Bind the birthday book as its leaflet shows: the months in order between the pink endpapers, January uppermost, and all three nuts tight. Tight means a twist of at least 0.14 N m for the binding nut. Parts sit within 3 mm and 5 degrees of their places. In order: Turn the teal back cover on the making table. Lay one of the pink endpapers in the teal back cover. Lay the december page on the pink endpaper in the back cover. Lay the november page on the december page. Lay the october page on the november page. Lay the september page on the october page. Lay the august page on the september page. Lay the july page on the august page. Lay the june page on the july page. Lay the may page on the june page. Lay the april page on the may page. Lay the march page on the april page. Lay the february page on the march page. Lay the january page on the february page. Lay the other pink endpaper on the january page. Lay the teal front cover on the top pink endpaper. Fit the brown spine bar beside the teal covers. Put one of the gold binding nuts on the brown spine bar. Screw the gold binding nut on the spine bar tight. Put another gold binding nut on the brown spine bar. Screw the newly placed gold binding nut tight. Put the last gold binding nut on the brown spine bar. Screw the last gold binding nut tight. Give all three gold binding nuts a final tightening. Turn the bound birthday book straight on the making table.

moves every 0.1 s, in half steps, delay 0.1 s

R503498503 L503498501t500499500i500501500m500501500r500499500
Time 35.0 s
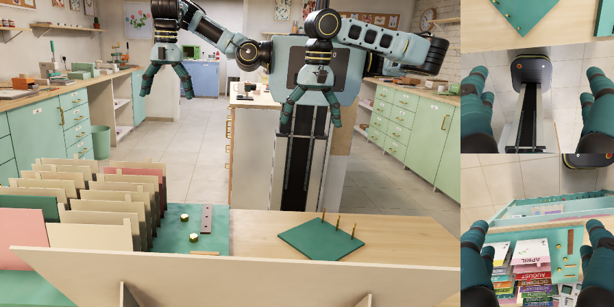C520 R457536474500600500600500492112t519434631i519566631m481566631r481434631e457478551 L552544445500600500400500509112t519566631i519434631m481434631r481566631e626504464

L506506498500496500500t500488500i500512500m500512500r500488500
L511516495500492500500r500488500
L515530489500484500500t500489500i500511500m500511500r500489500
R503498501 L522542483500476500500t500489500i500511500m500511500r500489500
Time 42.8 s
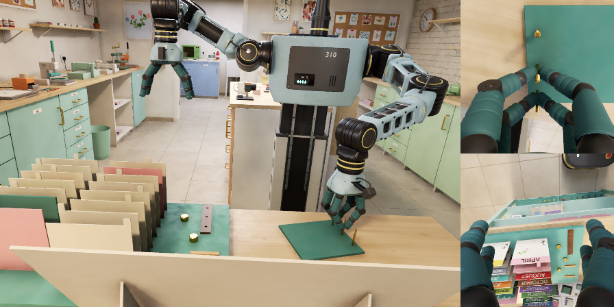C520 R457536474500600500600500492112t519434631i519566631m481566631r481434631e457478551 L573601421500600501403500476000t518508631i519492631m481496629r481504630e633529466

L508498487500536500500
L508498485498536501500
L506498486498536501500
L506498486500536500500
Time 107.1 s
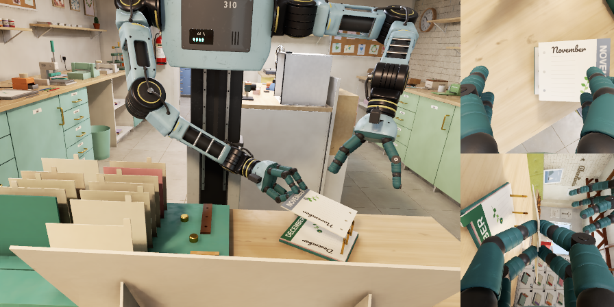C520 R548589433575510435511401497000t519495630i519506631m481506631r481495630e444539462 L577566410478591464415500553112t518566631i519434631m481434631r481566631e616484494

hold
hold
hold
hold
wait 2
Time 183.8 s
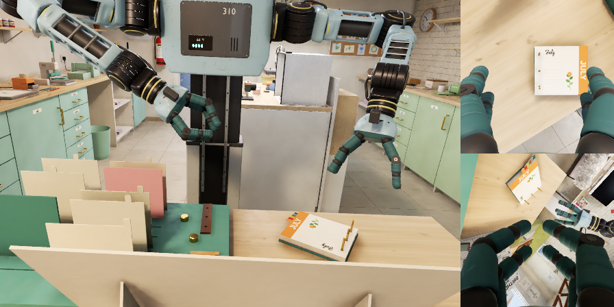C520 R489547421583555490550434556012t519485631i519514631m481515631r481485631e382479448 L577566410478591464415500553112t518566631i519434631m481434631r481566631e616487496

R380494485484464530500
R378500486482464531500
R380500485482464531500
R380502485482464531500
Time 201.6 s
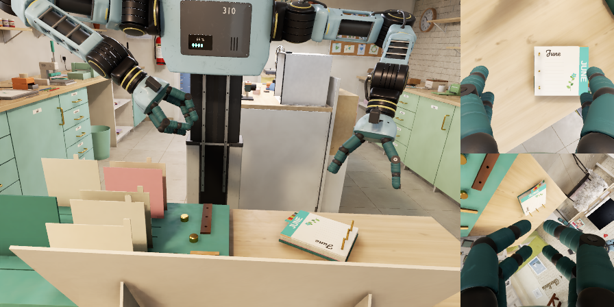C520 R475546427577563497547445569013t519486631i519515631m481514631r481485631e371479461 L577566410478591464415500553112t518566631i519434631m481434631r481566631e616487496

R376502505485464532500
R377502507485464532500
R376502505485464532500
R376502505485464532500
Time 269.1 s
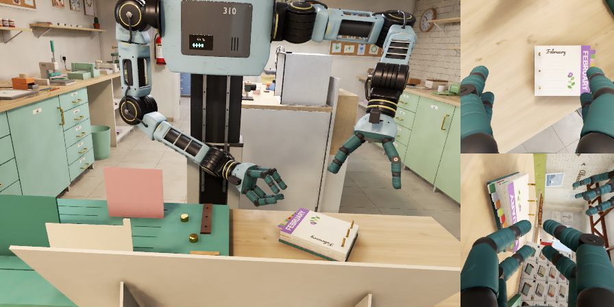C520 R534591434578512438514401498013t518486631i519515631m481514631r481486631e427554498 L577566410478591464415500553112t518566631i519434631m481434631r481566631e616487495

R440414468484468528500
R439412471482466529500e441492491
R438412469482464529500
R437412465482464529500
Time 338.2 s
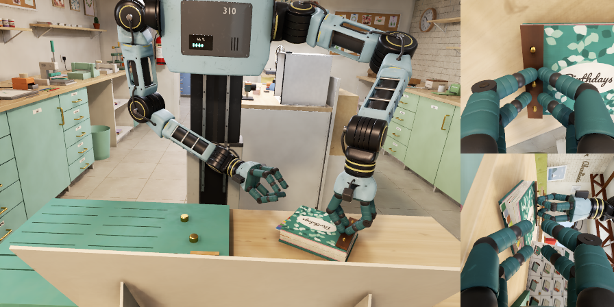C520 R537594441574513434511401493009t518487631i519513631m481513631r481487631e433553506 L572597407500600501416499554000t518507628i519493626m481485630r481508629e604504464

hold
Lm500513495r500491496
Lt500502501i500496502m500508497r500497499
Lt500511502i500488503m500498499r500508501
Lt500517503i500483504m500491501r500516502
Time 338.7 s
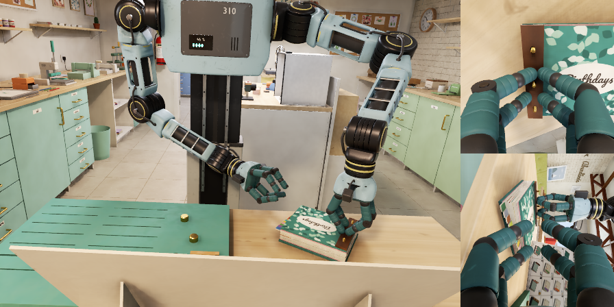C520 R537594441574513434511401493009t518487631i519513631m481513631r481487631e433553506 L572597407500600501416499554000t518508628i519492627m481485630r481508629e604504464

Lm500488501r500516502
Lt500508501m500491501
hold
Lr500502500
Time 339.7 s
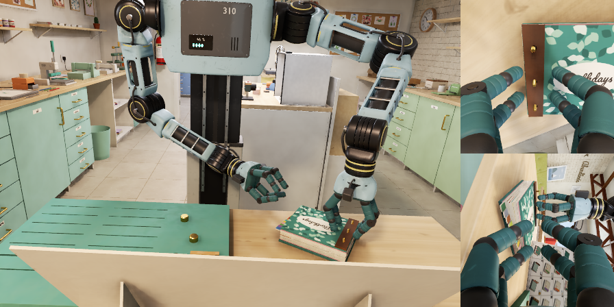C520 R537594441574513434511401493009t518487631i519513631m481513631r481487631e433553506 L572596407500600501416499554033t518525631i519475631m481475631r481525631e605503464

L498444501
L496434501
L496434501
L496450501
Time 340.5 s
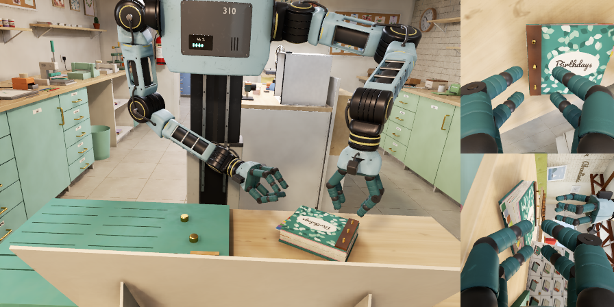C520 R537594441574513434511401493009t518487631i519513631m481513631r481487631e433553505 L572582407500600501416499554033t518525631i519475631m481475631r481525631e608498467

Lt500502501i500497501m500498501r500502501
Lt500512503i500488503m500488503r500512503
Lt500525503i500473503m500474503r500527503
Lt500533499i500466500m500468500r500533500
Lt500529497i500470497m500470497r500530497
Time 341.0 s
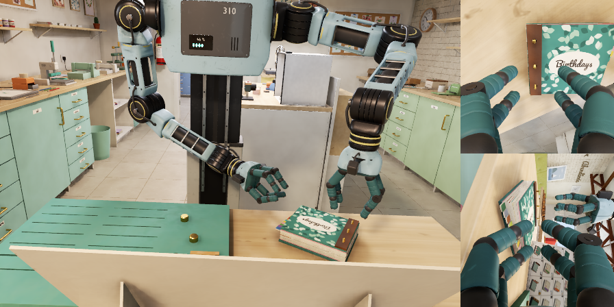C520 R537594441574513434511401493009t518487631i519513631m481513631r481487631e433553506 L572583407500600501416499554057t518537634i519464634m481464634r481536634e608498467

Li500481497
hold
hold
hold
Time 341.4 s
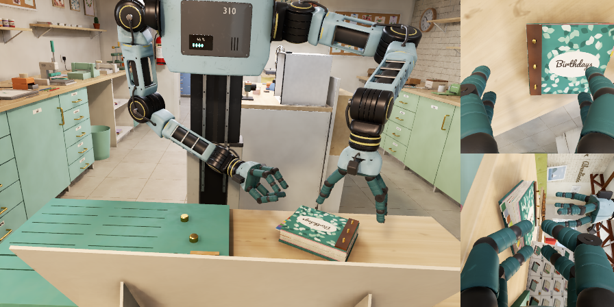C520 R537594441574513434511401493009t518487631i519513631m481513631r481487631e433553506 L572583407500600501416499554112t518566632i519435631m481436631r481564632e608498467

L488496502500492500500t500488500i500512500m500512500r500489500e498494492
L474496504500484500500
L458494507500470500500t500490499i500511499m500511499r500489499
L442494510499454498500t500490499i500510499m500510499r500490499
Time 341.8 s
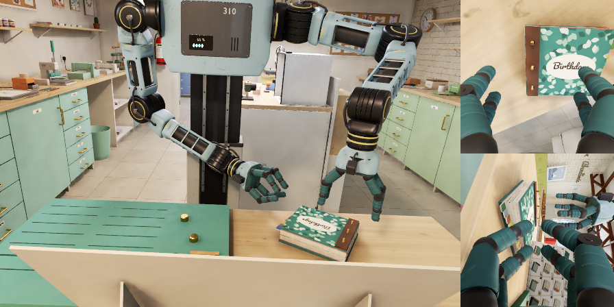C520 R537594441574513434511401493009t518487631i519513631m481513631r481487631e433553506 L570582407500600501413499549095t518555632i519444632m481445631r481556632e607498467

L422490512499438498500t500489500i500511500m500511500r500489500
L406488515500422500500t500488500i500512500m500513500r500488500
L393486519500408500500t500488500i500512500m500513500r500488500
L386486519500398500500t500489500i500511500m500512500r500488500
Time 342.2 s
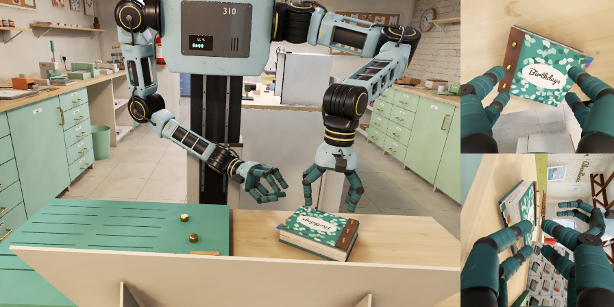C520 R537594441574513434511401493009t518487631i519513631m481513631r481487631e433553506 L557581408500600501401500515069t518542631i519456631m481457631r481544631e605499463

L384488519500388500500t500488500i500512500m500512500r500488500
L384492517500380500500t500488500i500512500m500512500r500488500
L384500517498372501500t500493500i500512500m500511500r500488500
L384504517498368501500t500494500i500505500m500505500r500495500e439532452
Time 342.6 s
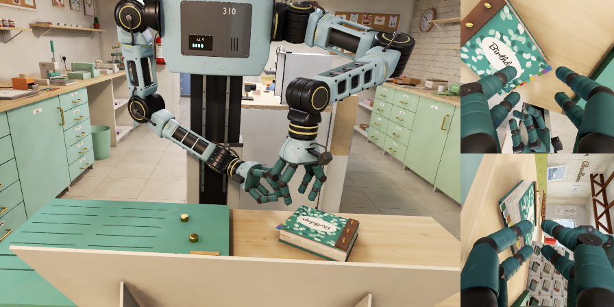C520 R537594441574513434511401493009t518487631i519513631m481513631r481487631e433553506 L541580410500600501408500461045t518529631i519468631m481470631r481532631e598503456

L384508519498366501500i500505500m500504500r500495500
L384510519501366502500t500494498i500508498m500508498r500492498
L386510519501368502500t500499500i500502500m500501500r500499500
L384512517501372502500i500501500m500500501r500499500
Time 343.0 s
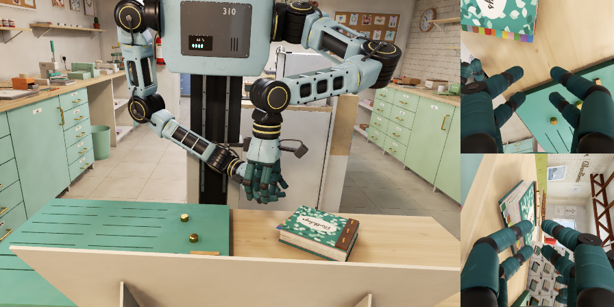C520 R537594441574513434511401493009t518487631i519513631m481513631r481487631e433554506 L520581413499600500469500405028t518522630i519478631m481479630r481522631e588509448

L383514515500378500500m500498501
L381518516500384500500
L382520518498394501500
L384522517498404501500
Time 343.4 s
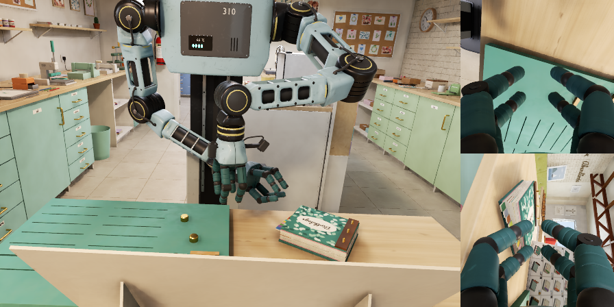C520 R537594441574513434511401493009t518487631i519513631m481513631r481487631e433554506 L501584415500600500537500407030t518523631i519477631m481477631r481523631e573517443

L392524517498418501500
L405528517498432501500
L424534513498450501500
L442540508498466501500
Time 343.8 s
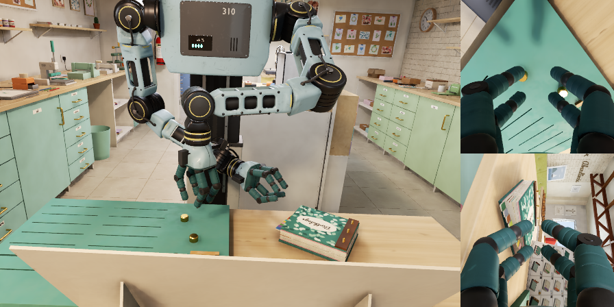C520 R537594441574513434510401493009t518487631i519513631m481513631r481487631e433554506 L483588417500600500575500434030t518523631i519477631m481477631r481523631e556524442

L459538504
L471530503
L484518501
hold
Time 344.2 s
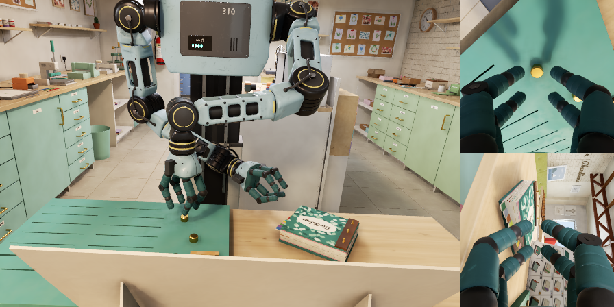C520 R537594441574513434510401493009t518487631i519513631m481513631r481487631e433554506 L476594418500600500582500442030t518523631i519477631m481477631r481523631e547527444

hold
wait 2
Lm500488501r500512501
Lm500486502r500514502
L499498503500498500500m500486501r500514501
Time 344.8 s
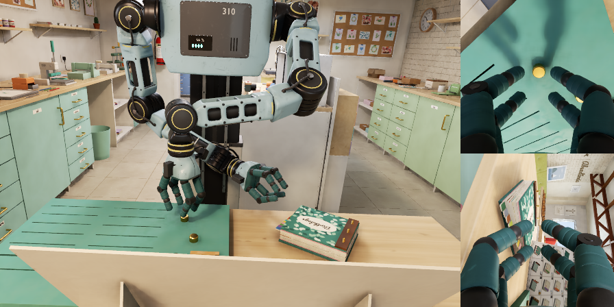C520 R537594441574513434510401493009t518487631i519513631m481513631r481487631e433554506 L476595418500600499582500442030t518523631i519477631m481475632r481524631e546527444

Lm500486500r500514500
Lm500485499r500515499
Lm500485499r500515499
L501500502m500487499r500512499
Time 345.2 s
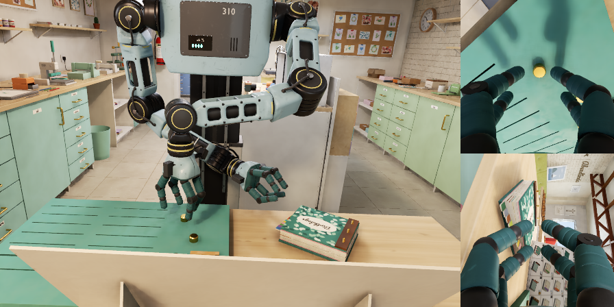C520 R537594441574513434510401493009t518487631i519513631m481513631r481487631e433554506 L475595418500600499582500443030t518523631i519477631m481457633r481542632e546527444

Lm500491499r500509499
Lm500495499
hold
hold
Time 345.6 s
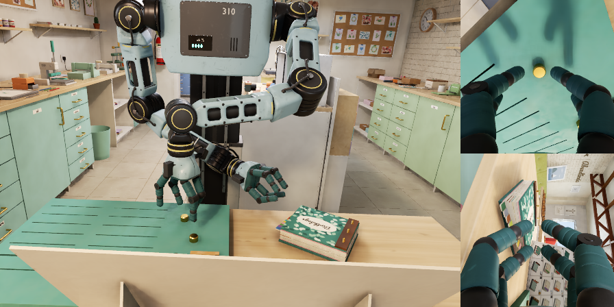C520 R537594441574513434510401493009t518487631i519513631m481513631r481487631e433554506 L475595418500600499582500443030t518523631i519477631m481445631r481555631e546527444

L500500500500494500500
L501500497500488500500
L502502493500476500500
L503502489500468500500
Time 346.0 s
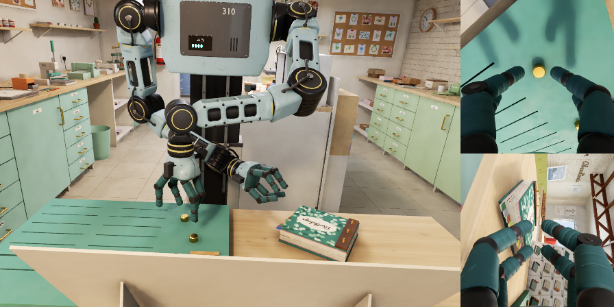C520 R537594441574513434510401493009t518487631i519513631m481513631r481487631e433554506 L476595418500600499584500446030t518523631i519477631m481444631r481555631e546527444

L502504485500462500500
L502506485498460501500
L503508489498466501500
L502510493498474501500
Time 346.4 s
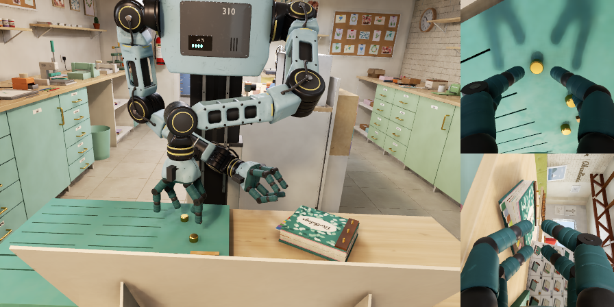C520 R537594441574513434510401493009t518487631i519513631m481513631r481487631e433554506 L476596415500600499594500465030t518523631i519477631m481444631r481555631e545528445

L503510497500484500500
L502510499
hold
hold
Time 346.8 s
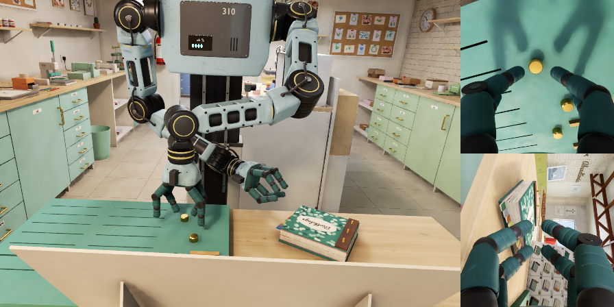C520 R537594441574513434510401493009t518487631i519513631m481513631r481487631e433554506 L476598414500600499597500474030t518523631i519477631m481444631r481555631e545529445

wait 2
L496504501
L494510502
L494514502
L497514503
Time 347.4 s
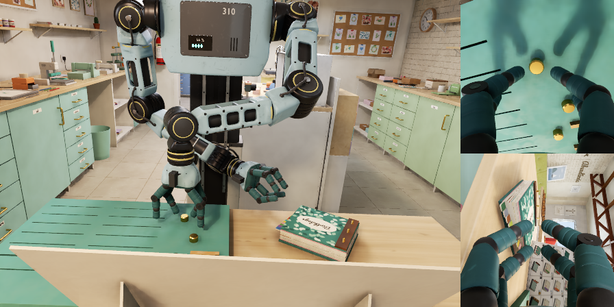C520 R537594441574513434511401493009t518487631i519513631m481513631r481487631e433554506 L476599414500600499597500474030t518523631i519477631m481444631r481555631e544529446

L499512503
L501510502
hold
hold
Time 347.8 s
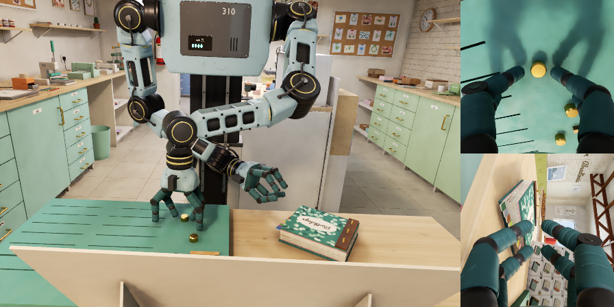C520 R537594441574513434510401493009t518487631i519513631m481513631r481487631e433554506 L476601414500600499597500474030t518523631i519477631m481444631r481555631e543530446

hold
hold
L501500502
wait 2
L501500502t500487500i500507501
Li500508500
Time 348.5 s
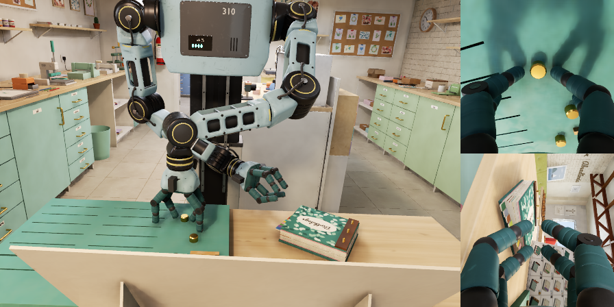C520 R537594441574513434510401493009t518487631i519513631m481513631r481487631e433554506 L476601414500600499597500474029t518523631i519477631m481444631r481555631e543530446

Lt500486499i500509500
Lt500488497i500510498
Lt500483494i500511497
Lt500481492i500511497
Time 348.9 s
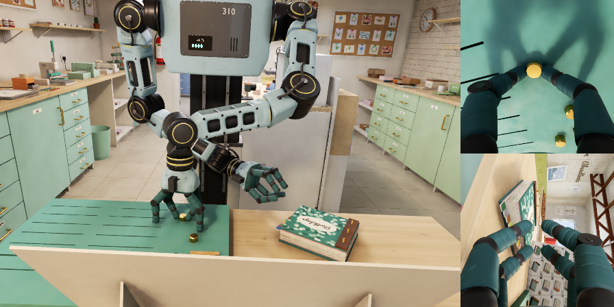C520 R537594441574513434510401493009t518487631i519513631m481513631r481487631e433554506 L476601414500600499597500474014t518511632i519480633m481444631r481555631e543530446

Lt500485493
Lt500501500
Lt500506502
Lt500506502
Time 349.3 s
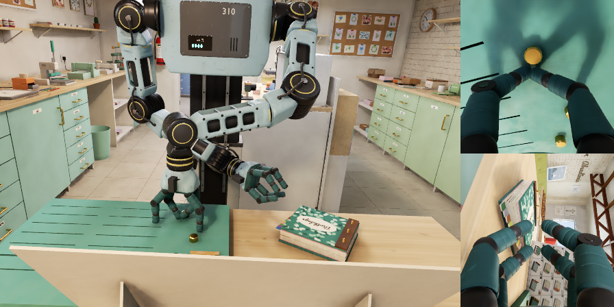C520 R537594441574513434510401493009t518487631i519513631m481513631r481487631e433554506 L476601414500600499597500474000t518500628i519487631m481444631r481555631e543530446

Lt500504502
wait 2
L501496502
L501492502
L501484502
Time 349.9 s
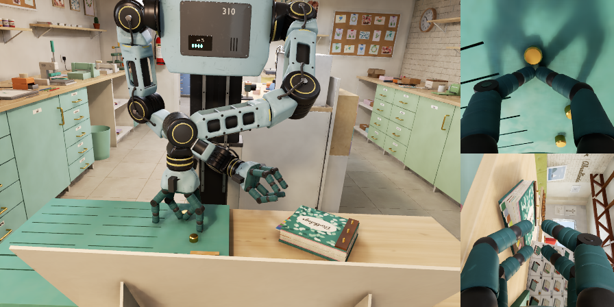C520 R537594441574513434510401493009t518487631i519513631m481513631r481487631e433554506 L476601414500600499597500474000t518505630i519490630m481444631r481555631e543530446

L501480502
L501476502
L501476502
L501482502
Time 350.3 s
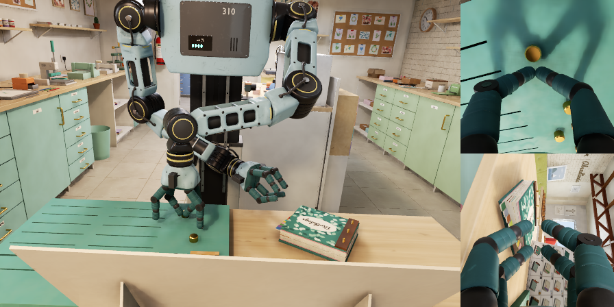C520 R537594441574513434510401493009t518487631i519513631m481513631r481487631e433554506 L476599414500600499597500474000t518505630i519490630m481444631r481555631e544529446

hold
hold
hold
Lt500511501i500497500
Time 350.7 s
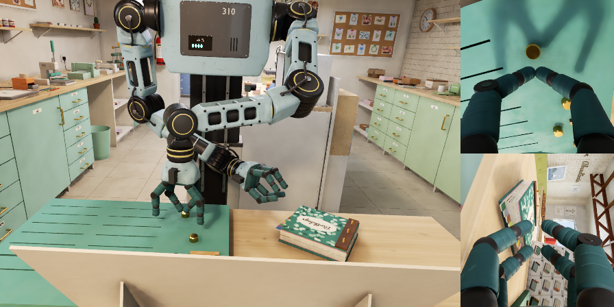C520 R537594441574513434510401493009t518487631i519513631m481513631r481487631e433554506 L476597414500600499597500474000t518505630i519490630m481444631r481555631e544529445

Lt500512500i500492500
Lt500513500i500492501
Lt500511500i500491501
Li500491501
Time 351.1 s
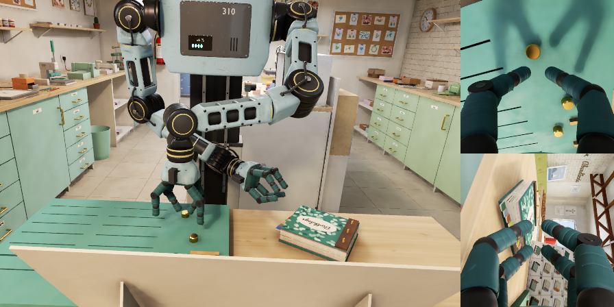C520 R537594441574513434510401493009t518487631i519513631m481513631r481487631e433554506 L476597414500600499597500474018t518518631i519484631m481444631r481555631e544529445

hold
Li500496500
hold
hold
L499500504
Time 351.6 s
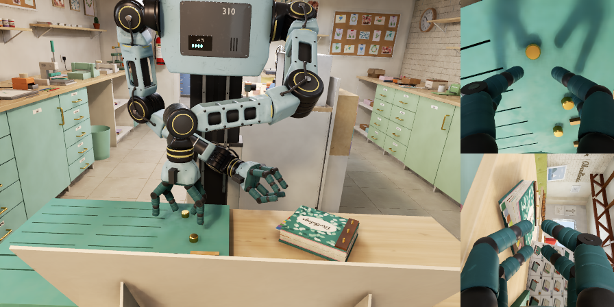C520 R537594441574513434510401493009t518487631i519513631m481513631r481487631e433554506 L476597414500600499597500474032t518524631i519476631m481444631r481555631e544529445

L499502509
L498504515
L500504521
L499508523
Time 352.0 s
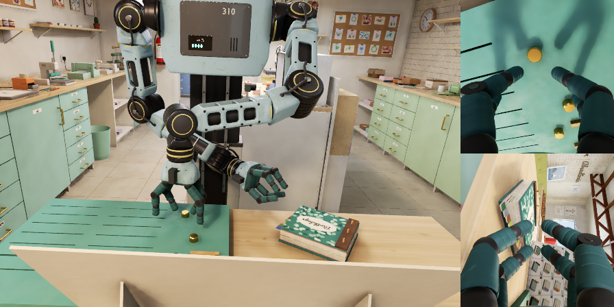C520 R537594441574513434510401493009t518487631i519513631m481513631r481487631e433554506 L476597416500600499597500474032t518524631i519476631m481444631r481555631e544529445

L499512523
L499516517
L499518511
L500516506
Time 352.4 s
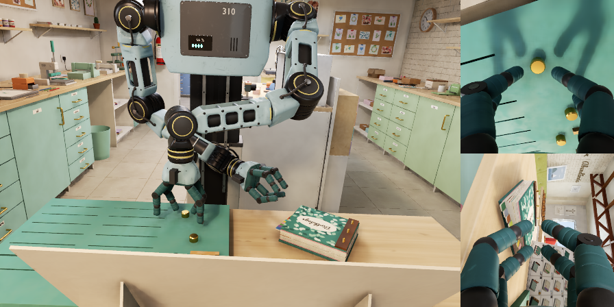C520 R537594441574513434511401493009t518487631i519513631m481513631r481487631e433554506 L475599419500600499597500474032t518524631i519476631m481444631r481555631e545530446

L499512504
hold
L501504502
hold
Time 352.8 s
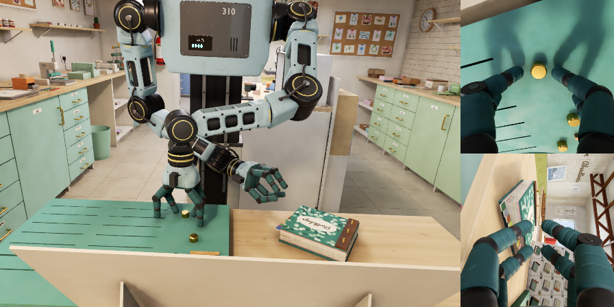C520 R537594441574513434510401493009t518487631i519513631m481513631r481487631e433554506 L475601419500600499597500474032t518524631i519476631m481444631r481555631e545531447

hold
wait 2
L501502502
hold
hold
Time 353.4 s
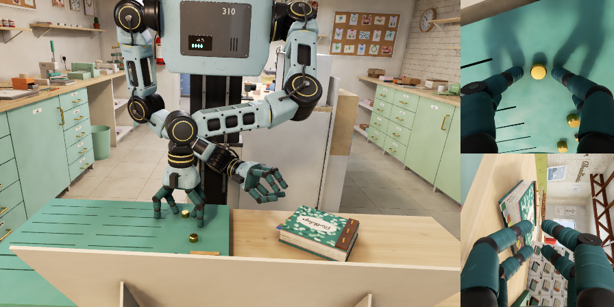C520 R537594441574513434510401493009t518487631i519513631m481513631r481487631e433554506 L475602419500600499597500474032t518524631i519476631m481444631r481555631e545531447

L499502503
hold
Li500499500
hold
Lt500500501
hold
Lt500498501i500501501
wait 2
L501502502
hold
Lt500498501i500502500
hold
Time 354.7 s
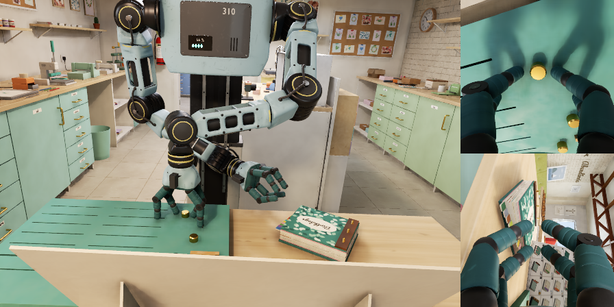C520 R537594441574513434511401493009t518487631i519513631m481513631r481487631e433554506 L475602419500600499597500474031t518523632i519476632m481444631r481555631e544531447

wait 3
L499502503
hold
L499500503
hold
hold
Lt500495498i500503500
Lt500492498
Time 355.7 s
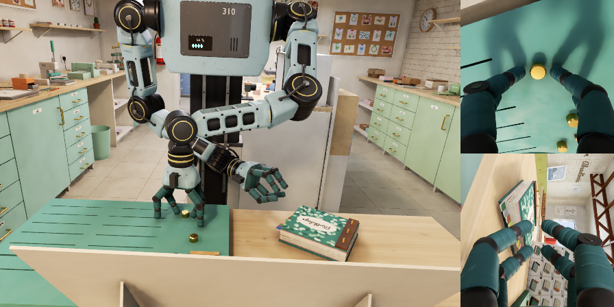C520 R537594441574513434511401493009t518487631i519513631m481513631r481487631e433554506 L476601419501600499597499474028t518523633i519478632m481444631r481555631e544531447

Lt500492498i500503500
L501500502i500503500
Lt500498500i500504500
Li500504499
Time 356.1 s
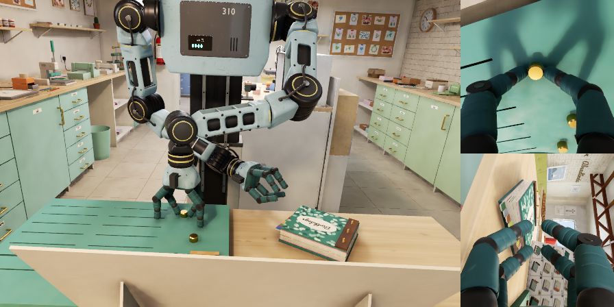C520 R537594441574513434510401493009t518487631i519513631m481513631r481487631e433554506 L475602419500600499597500474018t518515631i519481632m481444631r481555631e545531447

Lt501500500i500505499
hold
Li500505499
Lt500499499
